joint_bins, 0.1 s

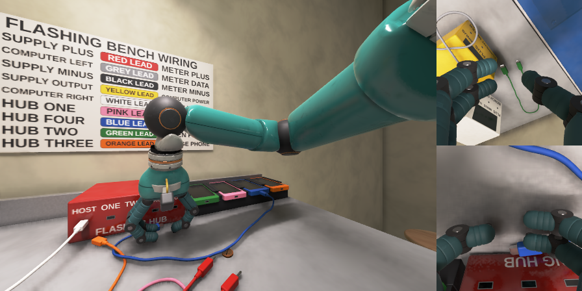R joints 76 64 -51 125 67 -97 4, 451 -197 7, 19 -7 -98, 35 94 0, 24, tips 0 -21 130, 12 20 131, -12 20 130. L joints 102 129 -58 128 -68 91 144, 336 436 235, 19 9 -98, -44 90 0, 24, tips 0 21 146, 12 -20 147, -12 -20 147. Torso joints 407. Base. Head -45 0. Camera 163 -64 188, 71 -71 0, -71 -71 0

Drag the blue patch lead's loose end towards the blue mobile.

127 128 128 132 128 127 131 50 128 128 128 128 128 128 128 128 128 128 128 128 128 128 128 128 48 128 128 128 128 128 128 128 128 128 128 128 128 128 128 128
